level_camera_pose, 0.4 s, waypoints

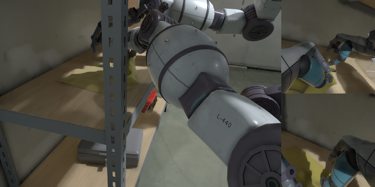R -134 242 836, -25 94 -25, -96 -21 18, 35, tips 21 21 153, 22 96 154, 8 55 92. L -36 228 770, 10 65 76, 99 3 -15, 0, tips 21 -47 153, 25 -68 155, 9 -55 82. Camera 757, 2 45 89, 100 -4 0
R466561459475594475404479518035t500500500i500500500m500500500 L491557443510565576599503485000t500500500i500500500m500500500

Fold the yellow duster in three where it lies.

R470563464485586452401488508035t500499500i500501500m500500499 L494555447513569571598504479000t501495498i501506498
